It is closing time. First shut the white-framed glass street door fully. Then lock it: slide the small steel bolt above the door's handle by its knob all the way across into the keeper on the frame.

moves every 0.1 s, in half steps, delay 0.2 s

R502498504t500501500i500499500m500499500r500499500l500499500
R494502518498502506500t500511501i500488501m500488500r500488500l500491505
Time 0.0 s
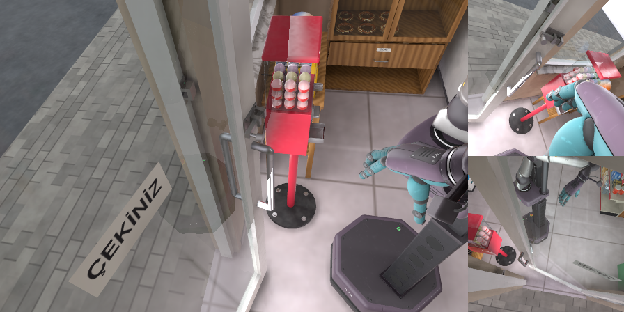C552 R554628322500600500446500584096t515488623i521606624m504606625r487607622l472604602e613590377

R485504542494506514500i500487501l500492504
R469508575490510522500t500515501i500487501m500488500r500489500
R458510603489514530500t500513500i500488500m500488500r500489500l501490504
R448514621487516534500t500513500i500489500m500488500r500488500l500488502
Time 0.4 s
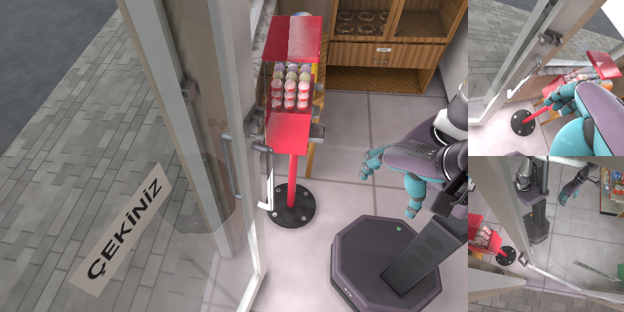C552 R552629325496600499447499585082t515498624i521594625m504595625r487596622l472596607e614589379

R440516627487516538500t500501500i500501500m500497500r500493500l500495501
R434516627487516538500t501514500i500495500m500497500r500494500l500495500
R428516627487516538500t500503500i500496500m500496500r500496500
R424516625487518538500t501516498i500490499m500494499
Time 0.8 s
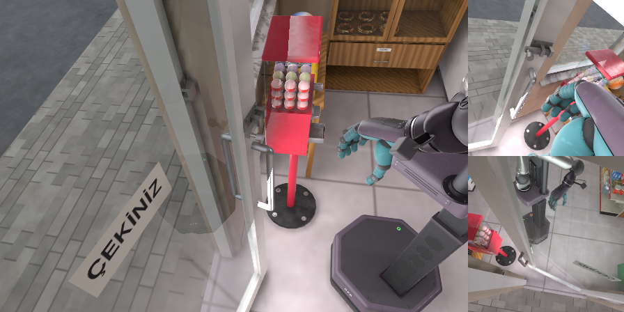C552 R543631343477597492455496589062t515509624i521586626m504586625r488585622l473585609e623584391

R420516621487518538500t499498500i500498500m500496500
R414514618487518538500
R408512612487516538500
R406510604487516538500t500497500i500501500
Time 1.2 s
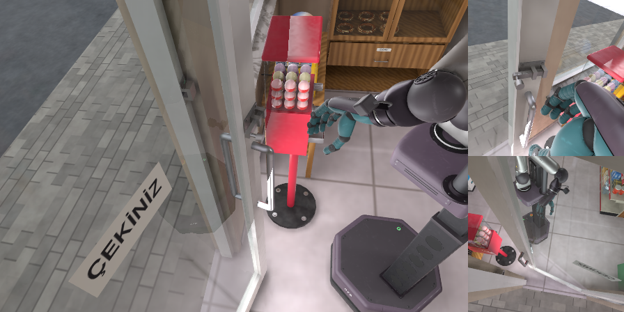C552 R529634362457589488464495593046t515518624i521579625m504580625r488581622l473583609e631581398

R406508592487516538500
R411508578485518540500
R419506565487518540500
R431506551487516536500
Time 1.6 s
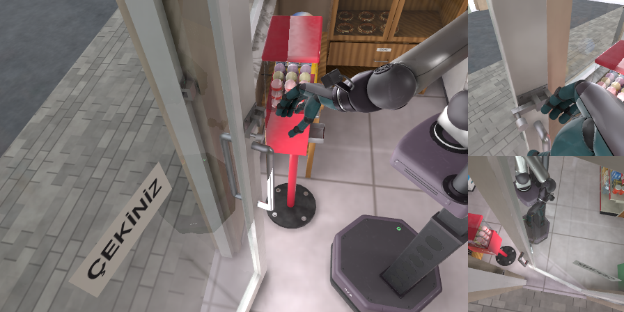C552 R512635378438577486474496596051t515514624i521580626m504580625r488581622l473583609e631581400

R441504539489514532500
R447502533490510524500
R447500531494506516500
R441500533
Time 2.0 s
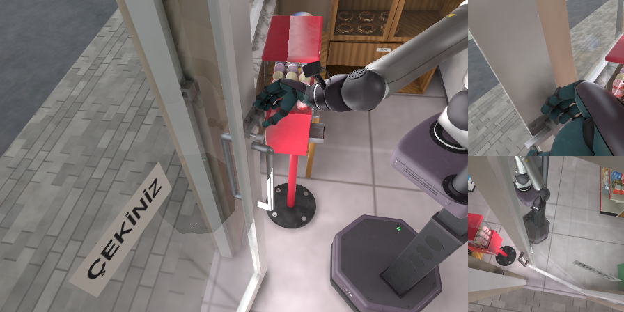C552 R500636386423563487483499599052t515514624i521580626m504580625r488581622l473583609e625582399

R433498535
R417500539i502507501
R405500544i502508501
R399500546i502508500
